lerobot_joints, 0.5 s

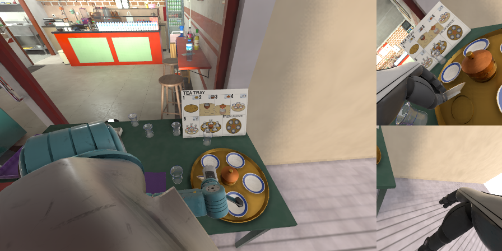R joints 3 31 -3 137 23 -95 24, 383 -277 211, 0 0 -100, 100 0 0, 96, tips 15 -12 123, 21 106 124, 4 106 125. L joints -6 15 -33 120 -42 -99 80, 336 243 82, 13 16 -98, -59 -78 -21, 0, tips 15 -41 123, 21 -54 125, 5 -57 123. Torso joints 430. Base. Head 52 42. Camera 85 66 673, 46 59 -67, 79 -62 0
{"right_j1.pos": 3.5, "right_j2.pos": 31.4, "right_j3.pos": -2.8, "right_j4.pos": 137.0, "right_j5.pos": 23.1, "right_j6.pos": -94.8, "right_j7.pos": 24.3, "right_grip.pos": 100, "right_thumb_x.pos": 15.0, "right_thumb_y.pos": -11.9, "right_thumb_z.pos": 123.1, "right_index_x.pos": 21.2, "right_index_y.pos": 105.6, "right_index_z.pos": 124.3, "right_middle_x.pos": 4.0, "right_middle_y.pos": 106.1, "right_middle_z.pos": 125.3, "left_j1.pos": -6.3, "left_j2.pos": 15.0, "left_j3.pos": -33.3, "left_j4.pos": 119.6, "left_j5.pos": -42.2, "left_j6.pos": -99.0, "left_j7.pos": 80.0, "left_grip.pos": 0, "left_thumb_x.pos": 15.2, "left_thumb_y.pos": -40.6, "left_thumb_z.pos": 123.3, "left_index_x.pos": 20.7, "left_index_y.pos": -53.6, "left_index_z.pos": 124.6, "left_middle_x.pos": 4.6, "left_middle_y.pos": -57.2, "left_middle_z.pos": 123.0, "t1.pos": 429.6, "forward.pos": 0.0, "left.pos": 0.0, "turn_left.pos": 0.0, "pan.pos": 52.0, "tilt.pos": 42.0}

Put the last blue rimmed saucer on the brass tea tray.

{"right_j1.pos": 3.5, "right_j2.pos": 31.4, "right_j3.pos": -2.8, "right_j4.pos": 137.0, "right_j5.pos": 23.1, "right_j6.pos": -94.8, "right_j7.pos": 24.2, "right_grip.pos": 100, "right_thumb_x.pos": 15.0, "right_thumb_y.pos": -11.9, "right_thumb_z.pos": 123.1, "right_index_x.pos": 21.2, "right_index_y.pos": 105.6, "right_index_z.pos": 124.3, "right_middle_x.pos": 4.0, "right_middle_y.pos": 106.1, "right_middle_z.pos": 125.3, "left_j1.pos": -7.9, "left_j2.pos": 13.4, "left_j3.pos": -35.6, "left_j4.pos": 116.5, "left_j5.pos": -44.9, "left_j6.pos": -97.3, "left_j7.pos": 83.5, "left_grip.pos": 0, "left_thumb_x.pos": 16.2, "left_thumb_y.pos": -45.5, "left_thumb_z.pos": 122.2, "left_index_x.pos": 20.8, "left_index_y.pos": -47.9, "left_index_z.pos": 122.8, "left_middle_x.pos": 4.6, "left_middle_y.pos": -56.3, "left_middle_z.pos": 123.1, "t1.pos": 429.5, "forward.pos": 0.0, "left.pos": 0.0, "turn_left.pos": 0.0, "pan.pos": 52.0, "tilt.pos": 42.0}
